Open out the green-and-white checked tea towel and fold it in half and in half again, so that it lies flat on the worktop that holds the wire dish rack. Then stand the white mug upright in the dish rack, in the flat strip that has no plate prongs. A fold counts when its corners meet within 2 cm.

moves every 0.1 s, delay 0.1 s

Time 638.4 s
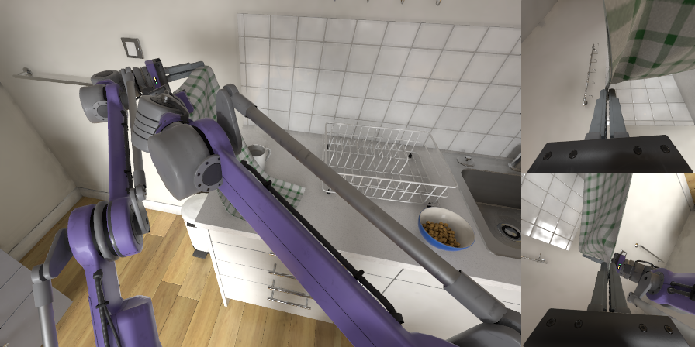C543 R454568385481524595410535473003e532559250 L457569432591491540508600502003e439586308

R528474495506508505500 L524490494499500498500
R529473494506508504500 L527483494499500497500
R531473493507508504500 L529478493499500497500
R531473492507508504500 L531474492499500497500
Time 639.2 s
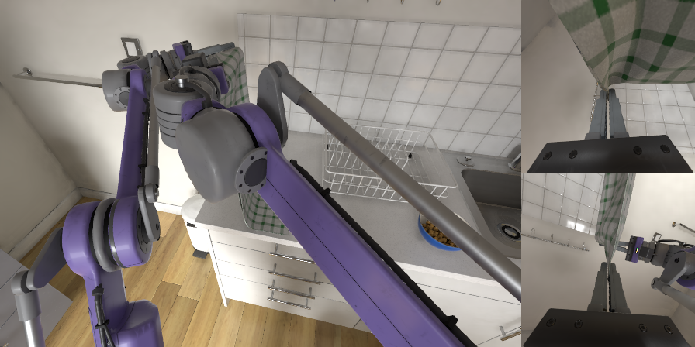C543 R479546380500505600403523499003e542556239 L481554426590486541516599500003e450574299

R533477492504506503500 L533477492499500496500
R533476492504506503500 L532477492499500496500
R533477493505507503500 L531478492499500496500
R531480493504507503500 L531480493499500496500
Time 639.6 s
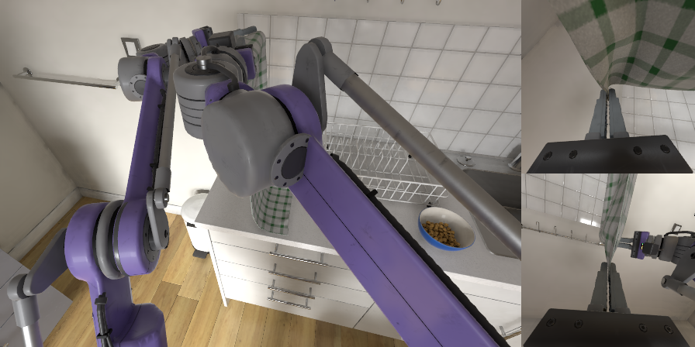C543 R493536377509499600402519509003e546555235 L496544423589481541521598499003e455571295

R530481493503505503500 L531482493499500495500
R530481493502504503500 L530483492500499496500
R530482492501504503500 L529483492500499496500
R529483492501504503500 L528483492499500496500
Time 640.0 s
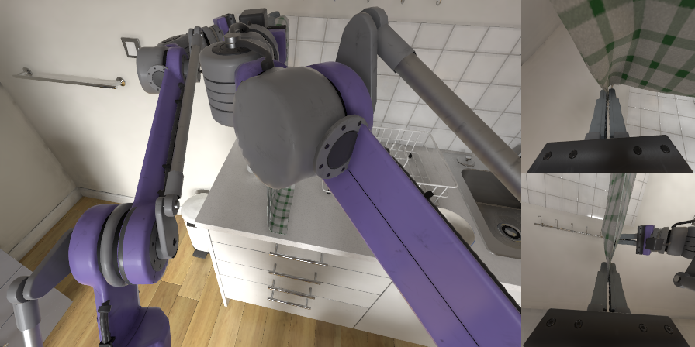C543 R506528374517496598402513517003e549555231 L509536420588476541527596498003e460568292

R528485493501504502500 L527484494499500496500
R528486494501504502500 L525486495499500497500
R526487494500503502500 L524488495499500497500
R523488494500502502500 L523489495500500497500
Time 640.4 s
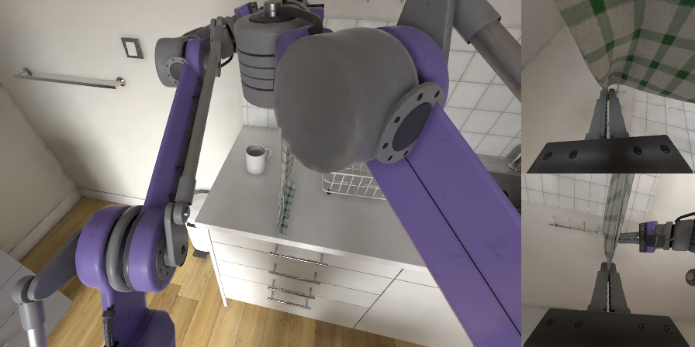C543 R519521371522496597403510523003e551555228 L521529417587472542532595497003e464567290

R521490495501501502500 L521490495
R520491496501501502500 L519491495500500498500
R517492496501501502500 L516493496
R513494497 L513495497499500498500
